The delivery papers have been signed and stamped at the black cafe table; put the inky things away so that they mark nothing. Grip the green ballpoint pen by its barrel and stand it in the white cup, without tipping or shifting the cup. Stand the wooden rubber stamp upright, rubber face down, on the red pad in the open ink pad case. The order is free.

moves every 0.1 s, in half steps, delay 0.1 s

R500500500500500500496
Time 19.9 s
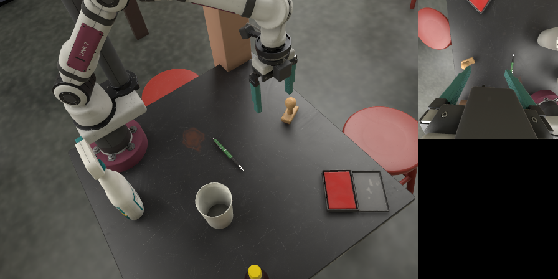C556 R513660379500600499415500447080

R503506512496502498500
R511512527489506495495
R517520544483510492500
R520524554479512490496
R523528562477514489500
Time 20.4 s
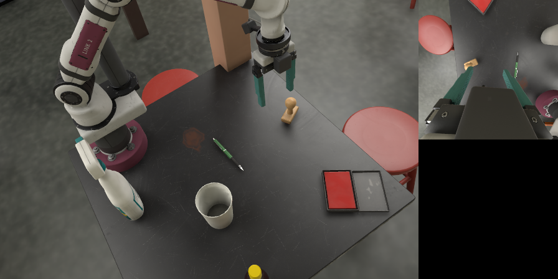C556 R516664387504599487412498453067

R525532564476514487497
R525532562476514487500
R525528558477514489500
R522528550479512490500
R519530542483510490500
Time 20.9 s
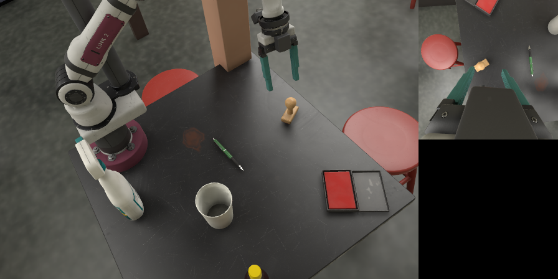C556 R523673404511592463406498466064

R515532528485508492500
R514534515487508491500
R511524507491504495500
R504510502
R500502500500500498500
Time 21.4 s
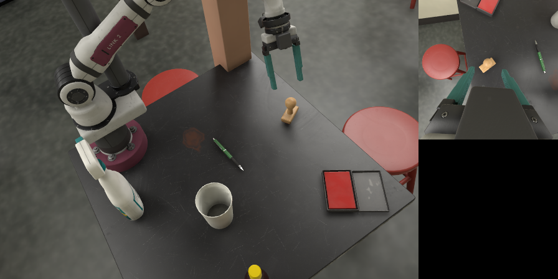C556 R525679407513588455404499471064

hold
hold
R502504498
R503520490
R506538481
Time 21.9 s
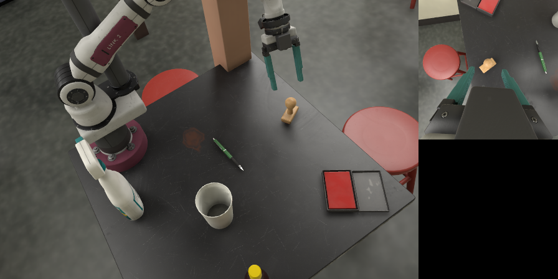C556 R525681406514588455404500471064

R507548477
R507548475
R505544477
R504538481
R504532483
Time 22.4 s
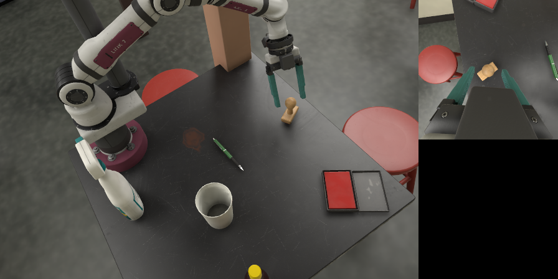C556 R527693400514588455404500471064

R505524487
R503514494
hold
hold
R500498500500500500460
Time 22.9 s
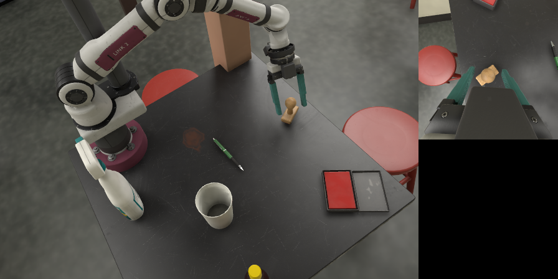C556 R528696399514588455404500471064

R500498500500500500460
R500500500500500500460
R500500500500500500460
R500500500500500500467
hold
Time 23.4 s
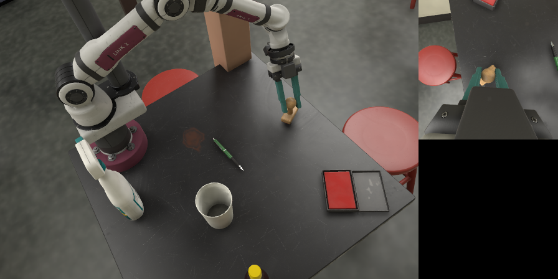C556 R528696399514588455404500471029

R500498500
R500486500
R500474500
R500464498
R500460498
R500460500
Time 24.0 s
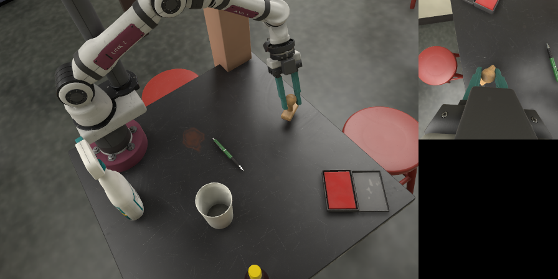C556 R528690398514588455404500471029

R500464500
R500478500
R500492500
hold
hold
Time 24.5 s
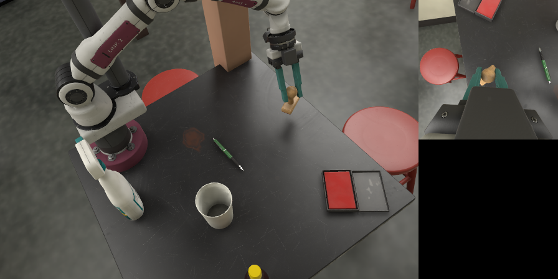C556 R528684398514588455404500471029

R508490481500496500500
R516482460500490500500
R522482443500486500500
R527486435498484500500
R533490420498482500500
R536492409500480500500
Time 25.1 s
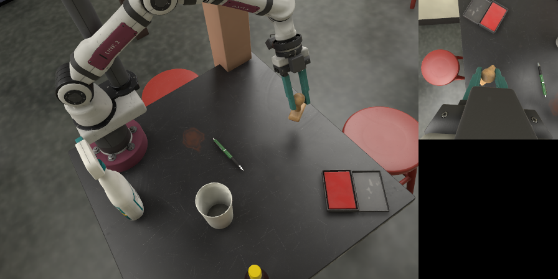C556 R533680385518588457408500460029

R537492403500480500500
R539492403500478498500
R539496403498478498500
R536500405498480498500
R532504412500480498500
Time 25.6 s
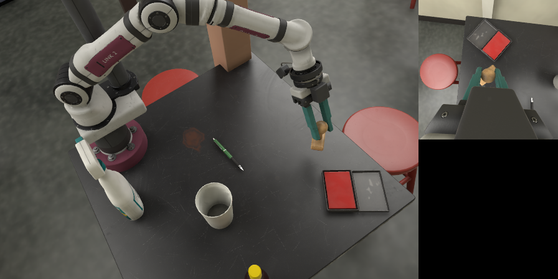C556 R543679359526589461417499444029

R531510418500482498500
R528514428498484498500
R525518439498486498500
R519528454500488498500
R512536466500488498500
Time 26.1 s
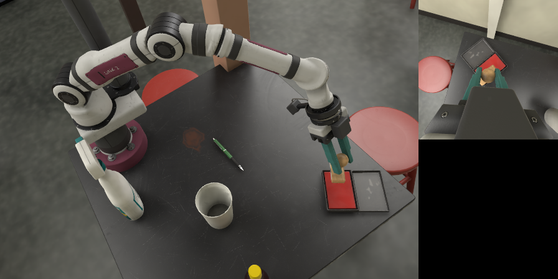C556 R550683340532588466427500432029

R506538483
R502536496
R500530500
R500522500
hold
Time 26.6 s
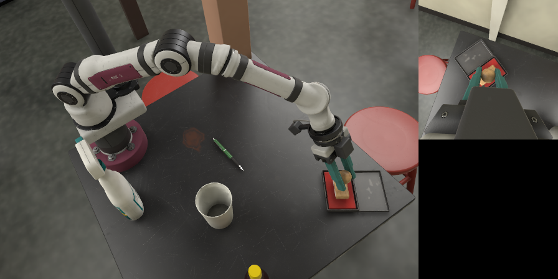C556 R551692337534588467430500429029

R500504500
hold
hold
R500502500500500500527
hold
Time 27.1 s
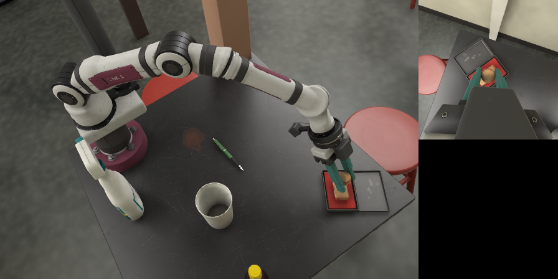C556 R551693337534588467430500429029

hold
hold
hold
hold
R496490502
R491472509
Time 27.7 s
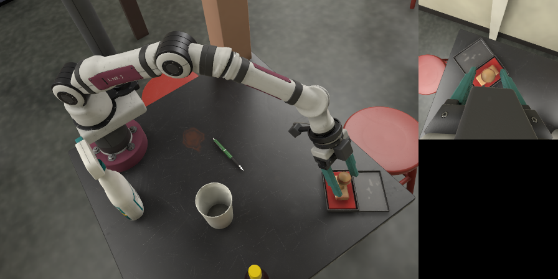C556 R551692337534588467430500429056

R486456516
R480444518
R465442526500502502500
R446448538500504502500
R427462547498506500500
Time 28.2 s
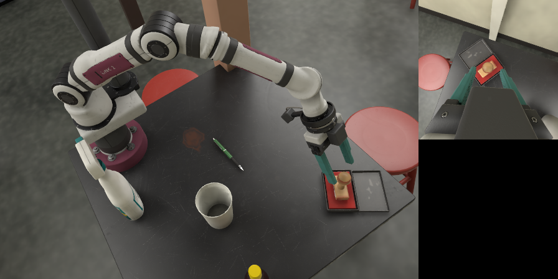C556 R543679343534588466429500430056

R416480554498506500500
R408498555500508502496
R401510553500508502500
R401516553500508502493
R403522553500508502500
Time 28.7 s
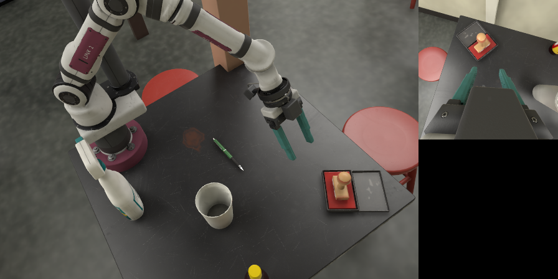C556 R521677356533587463425500434049

R409526553500508502496
R413528550500506502500
R418530543500506502496
R424530539500506502500
R433532534500506502500
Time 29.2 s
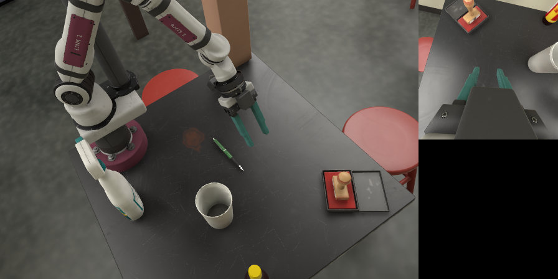C556 R498684369532586461422500438041

R443532527
R452532520500504502500
R463532512
R475526507500502502503
R488514503
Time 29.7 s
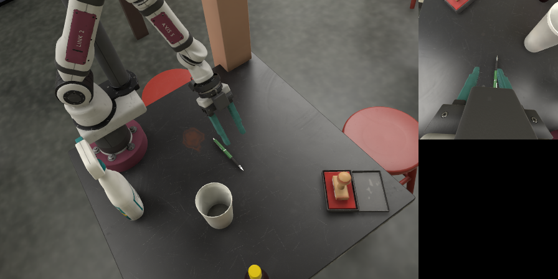C556 R486692374530586459420500441041

hold
R500500500502500500496
hold
hold
hold
